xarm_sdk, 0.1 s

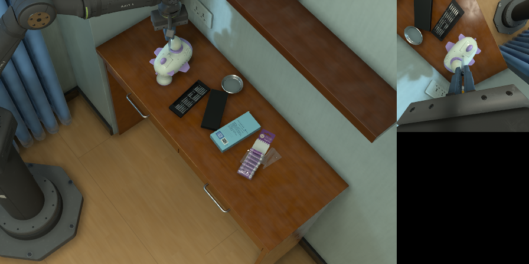R 369 -600 233, -1 0 -100, -41 91 0, 7. Camera -712 -754 1701, 45 1 -89, 11 -99 4
arm.set_servo_cartesian([369.1, -600.1, 232.7, 179.7, -0.2, -156.1])
arm.set_gripper_position(56)

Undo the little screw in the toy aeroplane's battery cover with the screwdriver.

arm.set_servo_cartesian([369.1, -600.0, 233.0, 179.7, -0.2, -148.0])
arm.set_gripper_position(0)
